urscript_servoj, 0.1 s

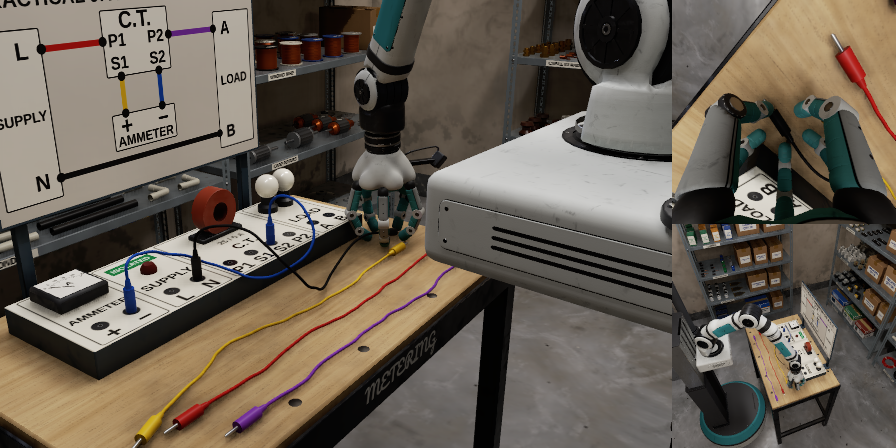R joints 25 49 103 -9 26 -106, 532 -235 817, 0 -8 -100, 1 100 -8, 50, tips 0 -34 147, 31 -10 146, 19 27 147, -18 26 146, -31 -10 147. Torso joints 739. Base. Camera -137 677 1267, 61 -71 -36, -76 -65 -1
servoj([0.4303, 0.8601, 1.7906, -0.1564, 0.4618, -1.8491])
rq_move(175)
set_thumb([0.000, -0.034, 0.147])
set_index([0.031, -0.010, 0.146])
set_middle([0.019, 0.027, 0.147])
set_ring([-0.018, 0.026, 0.146])
set_little([-0.031, -0.010, 0.147])
set_torso([0.739])
set_base([0.000, 0.000, 0.0000])

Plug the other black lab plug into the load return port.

servoj([0.4283, 0.8677, 1.7854, -0.1522, 0.4644, -1.8490])
rq_move(179)
set_thumb([0.000, -0.033, 0.146])
set_index([0.029, -0.010, 0.146])
set_middle([0.017, 0.025, 0.147])
set_ring([-0.018, 0.024, 0.146])
set_little([-0.028, -0.009, 0.147])
set_base([0.000, 0.000, 0.0002])
